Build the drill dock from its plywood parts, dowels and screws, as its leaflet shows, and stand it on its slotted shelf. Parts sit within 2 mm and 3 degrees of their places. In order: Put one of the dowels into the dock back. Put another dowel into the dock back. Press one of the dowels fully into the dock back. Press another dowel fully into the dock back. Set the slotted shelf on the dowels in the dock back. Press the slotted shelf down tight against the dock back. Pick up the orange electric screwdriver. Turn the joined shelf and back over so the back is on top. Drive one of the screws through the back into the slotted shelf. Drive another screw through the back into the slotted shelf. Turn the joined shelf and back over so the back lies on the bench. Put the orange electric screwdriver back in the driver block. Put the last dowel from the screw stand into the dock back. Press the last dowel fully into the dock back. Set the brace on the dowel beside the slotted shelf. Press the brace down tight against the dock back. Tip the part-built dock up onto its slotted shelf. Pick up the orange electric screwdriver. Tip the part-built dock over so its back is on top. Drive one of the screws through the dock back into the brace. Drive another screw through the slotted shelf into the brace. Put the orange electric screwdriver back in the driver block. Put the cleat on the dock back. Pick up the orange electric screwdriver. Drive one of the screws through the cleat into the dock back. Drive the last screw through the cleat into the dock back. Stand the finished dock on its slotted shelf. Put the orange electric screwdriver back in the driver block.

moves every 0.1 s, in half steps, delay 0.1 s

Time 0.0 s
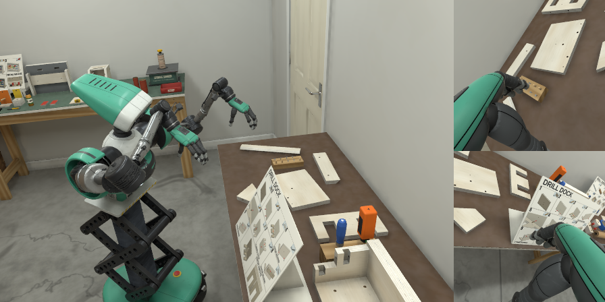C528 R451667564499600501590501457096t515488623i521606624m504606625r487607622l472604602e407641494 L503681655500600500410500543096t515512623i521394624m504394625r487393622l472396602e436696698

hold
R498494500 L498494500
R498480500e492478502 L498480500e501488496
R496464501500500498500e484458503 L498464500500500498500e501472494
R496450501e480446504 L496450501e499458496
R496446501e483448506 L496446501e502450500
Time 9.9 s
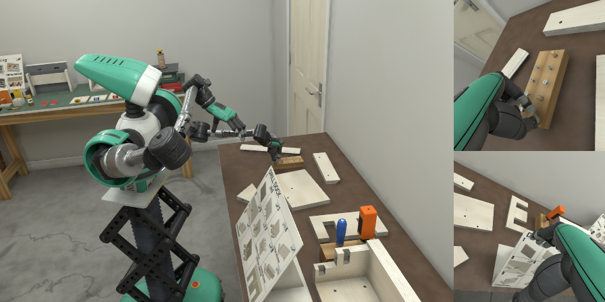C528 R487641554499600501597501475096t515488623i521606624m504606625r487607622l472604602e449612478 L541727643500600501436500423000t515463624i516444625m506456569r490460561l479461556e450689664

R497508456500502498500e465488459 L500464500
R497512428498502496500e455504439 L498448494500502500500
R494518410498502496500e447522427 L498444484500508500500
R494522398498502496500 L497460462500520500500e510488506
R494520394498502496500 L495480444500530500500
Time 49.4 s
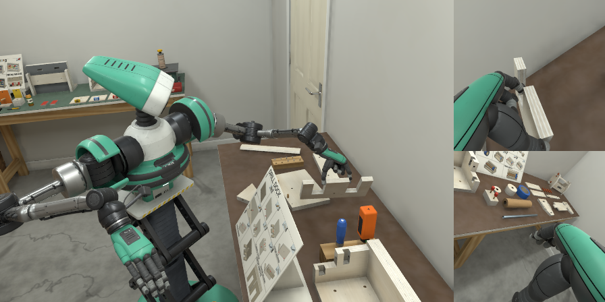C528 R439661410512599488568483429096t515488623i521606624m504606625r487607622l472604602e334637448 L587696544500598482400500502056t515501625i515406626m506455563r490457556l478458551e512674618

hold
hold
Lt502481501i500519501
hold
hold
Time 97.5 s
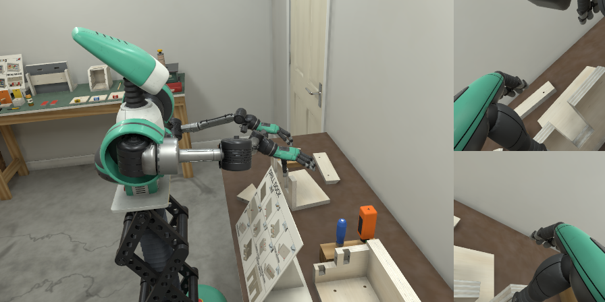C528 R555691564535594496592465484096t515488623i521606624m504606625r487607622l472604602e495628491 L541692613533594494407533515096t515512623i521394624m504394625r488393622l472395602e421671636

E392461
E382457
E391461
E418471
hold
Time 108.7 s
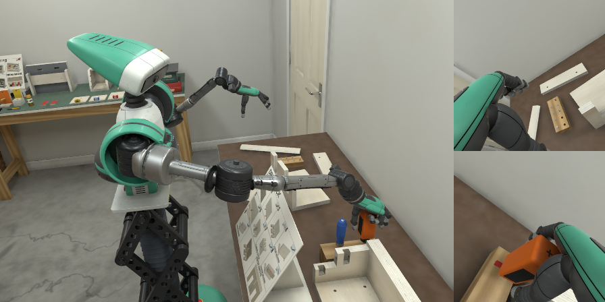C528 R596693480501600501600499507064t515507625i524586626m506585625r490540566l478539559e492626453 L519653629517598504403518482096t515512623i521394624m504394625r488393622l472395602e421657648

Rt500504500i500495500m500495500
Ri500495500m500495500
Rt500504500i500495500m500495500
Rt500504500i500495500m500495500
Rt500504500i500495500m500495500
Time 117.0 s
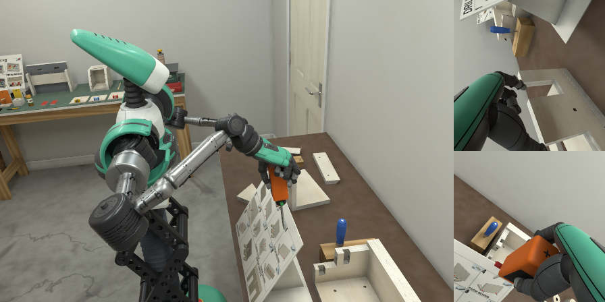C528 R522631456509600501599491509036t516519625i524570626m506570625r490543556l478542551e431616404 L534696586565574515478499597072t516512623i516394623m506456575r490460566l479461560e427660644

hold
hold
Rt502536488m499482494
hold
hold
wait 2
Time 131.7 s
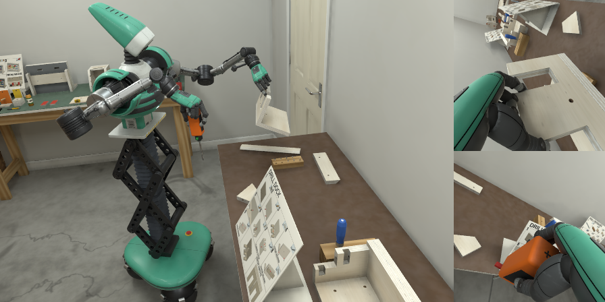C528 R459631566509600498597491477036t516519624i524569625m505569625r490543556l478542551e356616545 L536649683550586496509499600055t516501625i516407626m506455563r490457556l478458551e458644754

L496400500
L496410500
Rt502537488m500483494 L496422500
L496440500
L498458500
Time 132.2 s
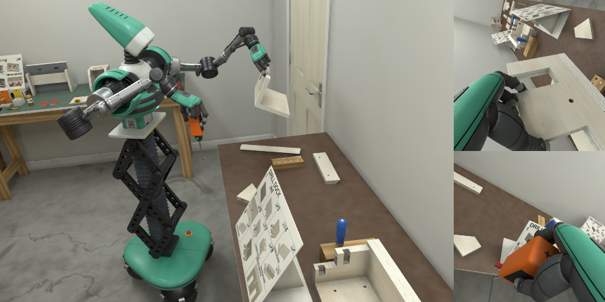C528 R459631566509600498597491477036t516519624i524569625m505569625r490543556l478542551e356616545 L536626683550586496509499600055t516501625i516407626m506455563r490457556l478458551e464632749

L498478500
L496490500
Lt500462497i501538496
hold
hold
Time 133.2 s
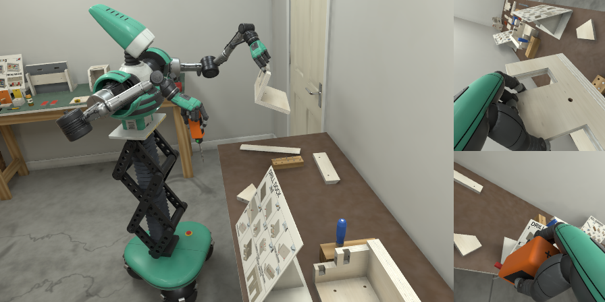C528 R459635566509600498597491477036t515519624i524570625m505569626r490543556l478542551e355618545 L536624683550586496509499600055t517501625i515406625m506455563r490457556l478458551e465633747

R500544500e496534502 L498542500e504550498
R496540500e498534500 L496540502t498462498i503538497e506546498
R496532500500500500500e500534500 L496530500e506538498
R496530502e502530500 L496526500500500500500e506536498
R498530500e500530500 L496526500e508536500
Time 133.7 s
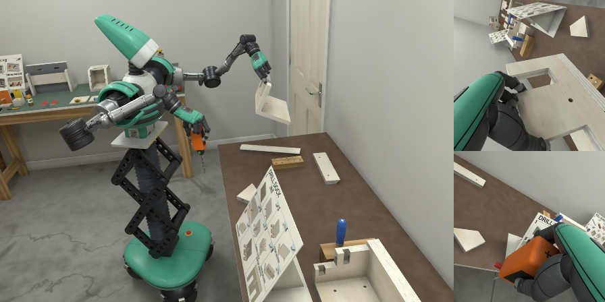C528 R459647565508600498597491477036t515519624i524570625m505569626r490543556l478542551e354628545 L536637683550587496509499600055t516501625i516406625m506455563r490457556l478458551e466647747

R498536500e500536500 L496532500e508542500
R498540500e500536502 L498536502e508546500
R498538500e498534502 L498536500e508546500
R498538500e500536502 L496536500e510544499
R498534500e500536502 L496534500e510544499
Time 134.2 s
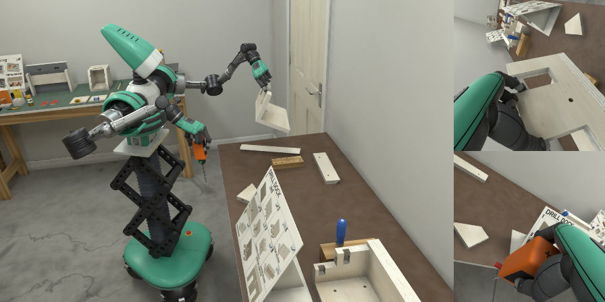C528 R459658566508600498597492477036t515519624i524570625m505569626r490543556l478542551e354637546 L537648683550587496509499600055t516501625i516406626m506455563r490457556l478458551e468659747

R496536500e498534502 L496534502e510546499
R496540500e496532504 L496536502e510546499
R498538500e496530504 L496534500500500500500e510544499
R498534502502500500500e498528504 L496532500e512544499
R496538500e496528506 L496534500e512546499
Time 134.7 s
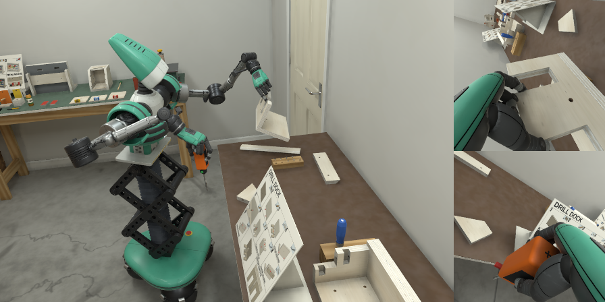C528 R459669565508600497597491477036t515519624i524570625m505570626r490543556l478542551e353646547 L536659683549587496509499600055t516501625i516406626m506455563r490457556l478458551e470672747

R496538500e494526508 L496534500e512546499
R496530500e494524508 L496526500e514542499
R496522500e496526508 L494518502500500498500e516538497
R496510500e494512508 L494506502e512526497
R494500500e492496508 Le504508498
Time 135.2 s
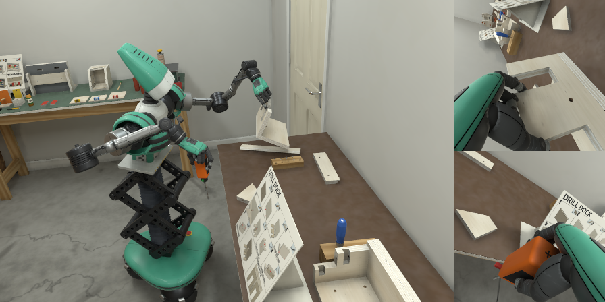C528 R459679566508600498597492477036t515519624i524570625m505570626r490543556l478542551e351653549 L536669683550587496509499600055t516501625i516406626m506455563r490457556l478458551e474684747

L494490500
hold
hold
hold
L489500489500492500500t499457495i503543494
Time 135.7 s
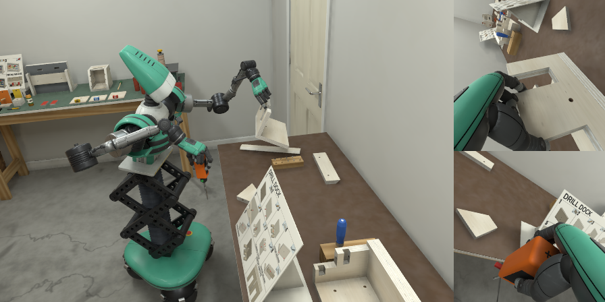C528 R458679566508600498597491477036t515519624i524570625m505570626r490543556l478542551e350652550 L536668683550586496509499600055t516501625i516406626m506455563r490457556l478458551e474685746

L479500475500484500500t499453494i503547493
L468500464500476498500t500452494i503548492
R498498500500500498500 L462500456500472498500
L459500454500470500500
L462500456500470500500t502453494
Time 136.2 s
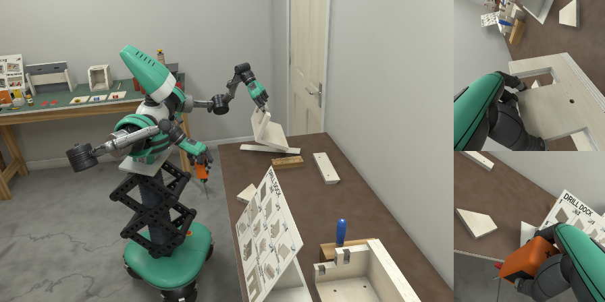C528 R459679566509600498597491477036t515519624i524570625m505570626r490543556l478542551e350652550 L530670676550586505492499600054t514500625i519406626m506455563r490457556l478458551e475687745

L464502456500470500500
L463502454500470500500
L461500454500470498500t503453493
L461500454500470498500
L463500454500470500500t504453494
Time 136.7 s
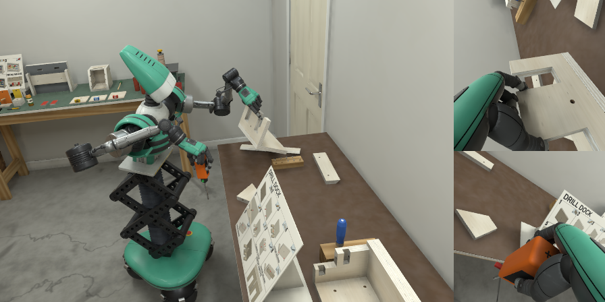C528 R459679566509600498597491477036t515519624i524570625m505570626r490543556l478542551e350652550 L521671664547586519464499593054t514500625i520406626m506455563r490457556l478458551e477686737

L463500454500470500500e512476457
Rt502536488m500482492 L464502456500470500500e510464463
L462502456500472500500e510458463
R496496502 L462500456500472500500t503454493i499550491e508456458
L464500456500470500500e505456452
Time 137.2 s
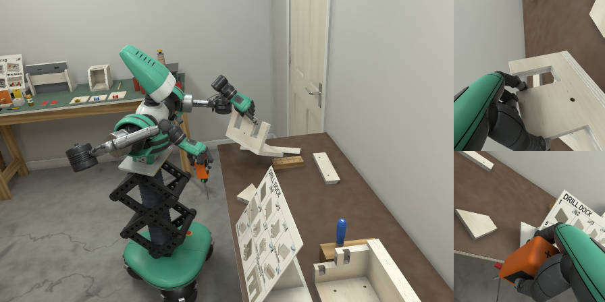C528 R459679566509600498597491477036t515519624i524569625m506569625r490543556l478542551e350652550 L511673652540586531440499580054t516499625i520405626m506455563r490457556l478458551e480678726

L465498454500470500500e503454450
L465502454500472500500e499448452
L466500456500472500500e496432458
L464498458498472500500t498455493e490416458
L464500460498472500500e486422461
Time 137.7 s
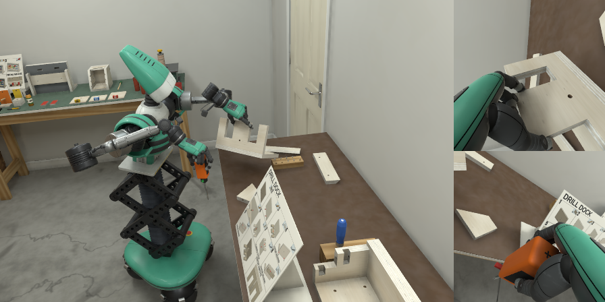C528 R459679566509600498597491477036t515519624i524569625m506569625r490543556l478542551e350652550 L502674640530586541420499560053t520499625i514405625m506455563r490457556l478458551e480664713

L468498460498472500500t497455494i505550492e480430455
L468498460500472500500e473438445
L468498460500474500500e467438444
Re500496502 L470500464498474500500t497454494e467450450
L472498469494476500500e470462458
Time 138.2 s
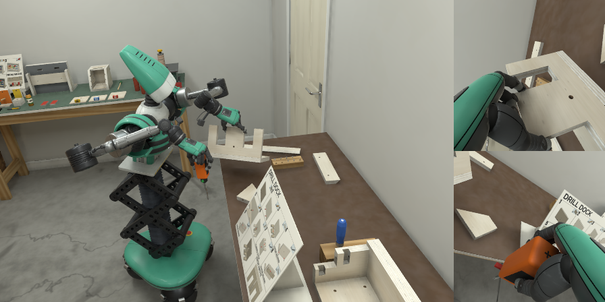C528 R459679566509600498597491477036t515519624i524569625m506569625r490543556l478542551e350652550 L493676630518586548407499538054t519499625i516405625m506455563r490457556l478458551e474646700

L481502489490484503500e487482487
L494500508486492503500e503488520
Rt504537488m499482493 L503504520482496503500e512492539
L503502524482498505500e514496545
L503502526482500505500e515498549
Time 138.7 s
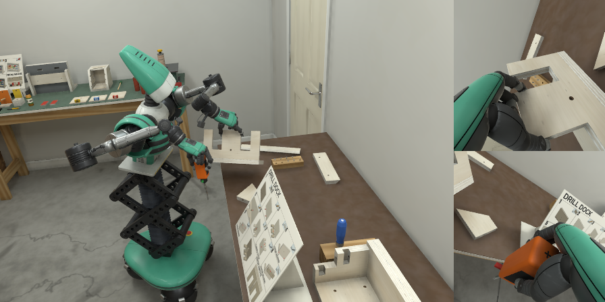C528 R459679566509600498597491477036t515519624i524569625m506569625r490543556l478542551e350652550 L490678627510591541403500525054t517499625i516405625m506455563r490457556l478458551e472640699

L503502524482500505500e513498549
L505502522482500505500e509494550
L505502522484500505500e508500546
L503502524484500505500e511508550
Re504502498 L503502524482500505500e511512550
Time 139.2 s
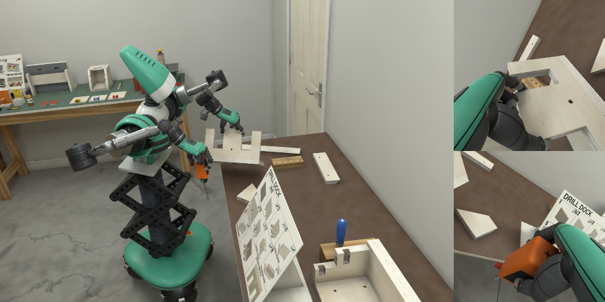C528 R458679566509600498597491477036t516519624i524569625m505569625r490543556l478542551e350652550 L491681633506596526403500525054t515499625i516405625m506455563r490457556l478458551e475640712

L505502526482500505500e509514550
L505504524482500505500e509520548
L503500520484500503500e506516544
L501500518488500503500e502510536
L501496510492500502500
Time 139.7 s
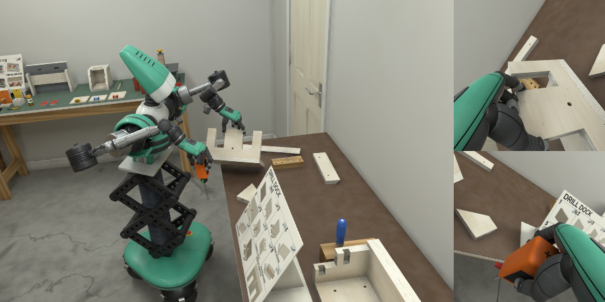C528 R459679566509600498597491477036t516519624i524569625m505569625r490543556l478542551e350652550 L493683638503599512403500525054t514499625i516405625m506455563r490457556l478458551e478645725

L498494504
Lt504454494
hold
hold
hold
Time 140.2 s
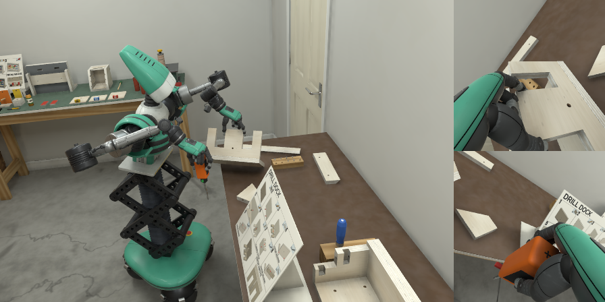C528 R459679566509600498597491477036t516519624i524569625m505569625r490543556l478542551e350652550 L493683640502600508403500525054t513499625i516405625m506455563r490457556l478458551e478645727

hold
Lt505454494
hold
hold
hold
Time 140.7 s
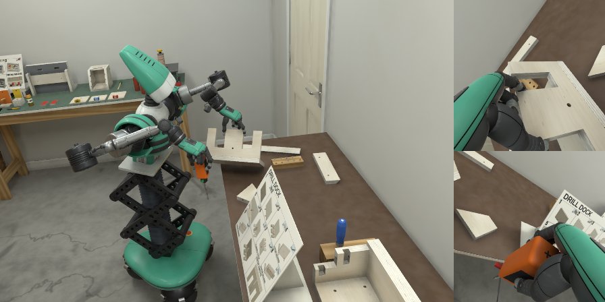C528 R459679566509600498597491477036t516519624i524569625m505569625r490543556l478542551e350652550 L493683640502600508403500525054t514499625i516405625m506455563r490457556l478458551e478645727

hold
hold
hold
hold
hold
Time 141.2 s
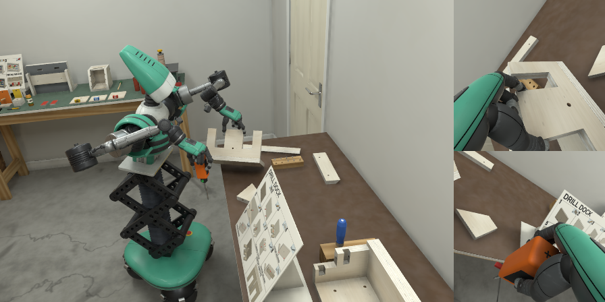C528 R459679566509600498597491477036t516519624i524569625m505569625r490543556l478542551e350652550 L493683640502600508403500525054t515499625i516405625m506455563r490457556l478458551e478645727

hold
E501496
E504478
E508450
E513424
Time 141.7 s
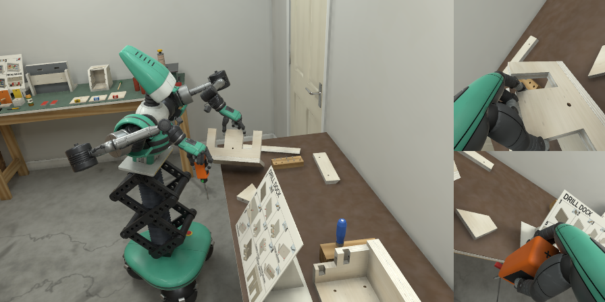C528 R459679566509600498597491477036t516519624i524569625m505569625r490543556l478542551e350652550 L493683640502600508403500525054t515499625i516405625m506455563r490457556l478458551e478645727

E514415
E512428
hold
hold
hold
